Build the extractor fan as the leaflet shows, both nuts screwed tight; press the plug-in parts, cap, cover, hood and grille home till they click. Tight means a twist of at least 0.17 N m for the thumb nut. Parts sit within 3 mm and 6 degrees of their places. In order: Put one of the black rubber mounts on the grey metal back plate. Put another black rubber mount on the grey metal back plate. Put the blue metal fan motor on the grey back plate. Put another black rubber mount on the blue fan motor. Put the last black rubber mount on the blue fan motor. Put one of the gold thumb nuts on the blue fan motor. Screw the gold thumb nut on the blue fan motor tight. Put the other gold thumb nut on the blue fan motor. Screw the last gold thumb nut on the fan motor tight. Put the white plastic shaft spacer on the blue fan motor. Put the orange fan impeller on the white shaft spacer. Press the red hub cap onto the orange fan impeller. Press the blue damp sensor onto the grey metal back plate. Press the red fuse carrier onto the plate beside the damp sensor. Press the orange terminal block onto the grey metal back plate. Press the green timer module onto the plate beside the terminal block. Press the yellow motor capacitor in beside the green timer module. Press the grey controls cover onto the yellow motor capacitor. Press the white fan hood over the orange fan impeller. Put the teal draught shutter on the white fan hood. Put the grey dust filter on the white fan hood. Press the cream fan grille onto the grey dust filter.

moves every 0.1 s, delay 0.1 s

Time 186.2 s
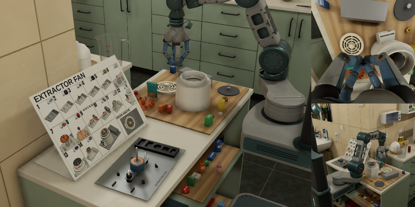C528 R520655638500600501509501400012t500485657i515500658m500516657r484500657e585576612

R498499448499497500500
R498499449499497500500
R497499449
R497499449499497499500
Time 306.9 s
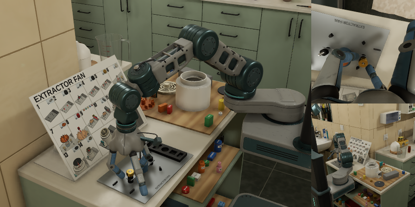C528 R478686488500600500408500460030t500473657i627500635m500522657r376500637e532595529

Ri502500498m500493497r498500498
Rt500502501i502500498m500493497r498500498
Rr498500498
Rt500502500m500494497r498500498
Rt500503500i501500499
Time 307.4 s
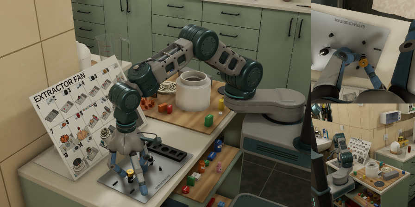C528 R478686489500600500408500460022t500477659i630500632m500517655r378500639e532595529

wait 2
Rt500503500r498500498
hold
R501500500500502500500t500503500
R501500500500511500500
R500500500500521500500
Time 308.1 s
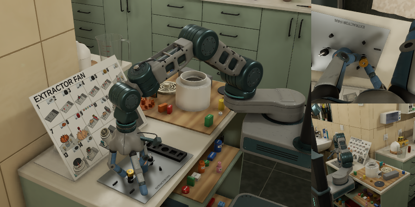C528 R478686489500600500407500463020t500479660i630500632m500518655r378500639e532595529

R500500500500525500500
R500500500500526500500
R500500500500527500500
R500500500500527501500
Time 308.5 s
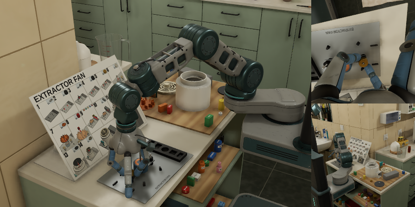C528 R478686489501600500400501499020t500478660i630500632m500518655r378500639e532595529

R500500499500526501500
R500499499500526500500
R500499500500526500500
R500499500500526500500
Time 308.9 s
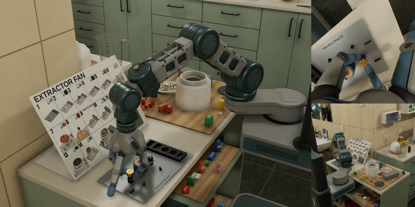C528 R478686489501600500408500539021t500478661i630500632m500517655r378500639e532594528

R500500500500526500500
R499500500500526500500
R499499500500526501500
R499499500500526501500
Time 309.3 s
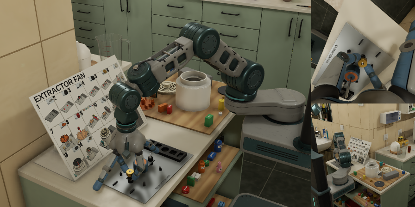C528 R478686489501600500429500571021t500478661i630500632m500517655r378500639e532593527

R499499500500526500500
R499500500500527500500
R499500500500527500500e500501501
R499499500500524501500
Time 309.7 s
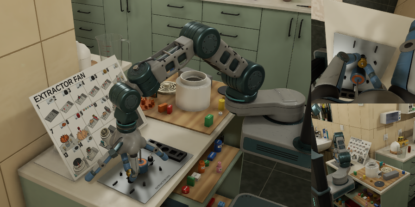C528 R478686488501600500463500593021t500478661i630500632m500517655r378500639e532592526

R499499500500515501500
hold
hold
hold
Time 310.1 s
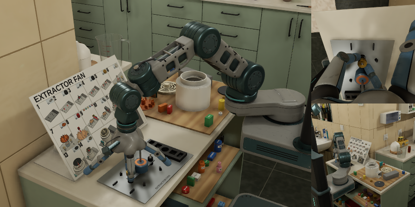C528 R478686488500600500481500598021t500478661i630500632m500517655r378500639e533592526

Rt500502500m500497499r499500499
Rt500499500m500499500r499500500
Rt500498500m500502500r499500500
Rt500496499m500504500r501500500
Rt500492498i498500502m500508500r501500500
Rt500496498i496500504m500507502r499500499
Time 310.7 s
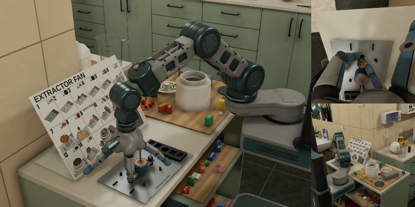C528 R478685488500600500480500598027t500474660i630500632m500520655r378500639e533592526

Rt500500498i496500505m500503502
Rt500503499r498500499
R500500500500490500500t500503499i497500503m500500501r500500501
R500500500500471500500r499500500
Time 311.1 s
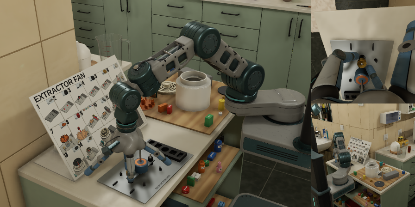C528 R478686488500600500478500598033t500473658i626500636m500525657r376500638e533592526

R500500500500458500500
R500500500500454500500
R500499501500454500500
R500499501500454499500
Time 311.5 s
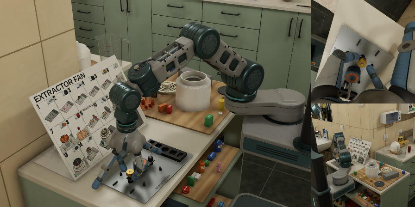C528 R478686488500600500426500568033t500474658i624500638m500525658r376500638e532593527

R500500501500454499500
R500500500500454500500
R500500499500454500500
R500499500500454500500
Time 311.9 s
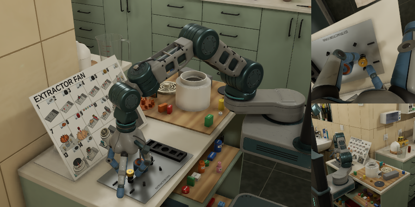C528 R478685489500600500400500505033t500474658i624500638m500525658r376500638e532594528

R500500500500464500500
R500500501500483500500
hold
hold
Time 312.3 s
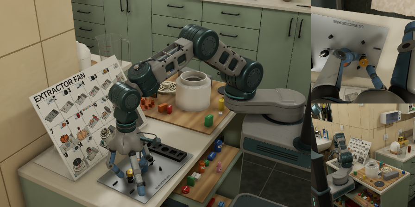C528 R478685489500600500407500464033t500474658i624500638m500525658r376500638e532595529

Rt500506500m500495500
hold
Rt500506500m500495500
Rt500501499m500495500
Rt500500499m500495500
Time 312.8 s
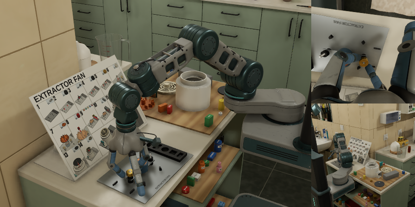C528 R478685489500600500406500465024t500478658i624500638m500521658r376500638e532595529

Rm500495500
Rt500505498m500496498r501500501
Rt500510496i495500504m500490494r503500503
Rt500514494i493500506m500484491r507500506
Rt500514494i493500506m500483490r507500506
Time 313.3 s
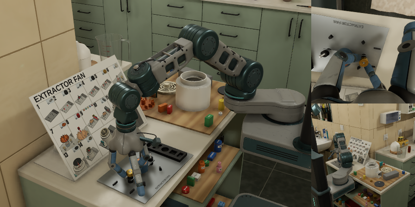C528 R478686489500600500406500465019t500479657i622500640m500518657r377500639e532595529

Rt500513494i493500505r507500506
Ri493500505r507500505
Ri493500505r507500505
Ri493500505r507500505
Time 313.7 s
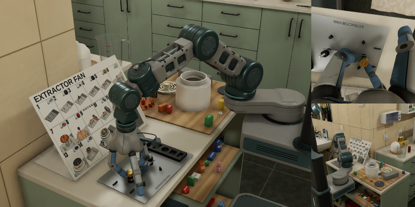C528 R478686489500600500406500465018t500480657i613500647m500517657r386500647e532595529

Ri493500505r507500505
Ri493500504r507500504
Ri493500504r503500502
Rt500511495i503500498r497500498
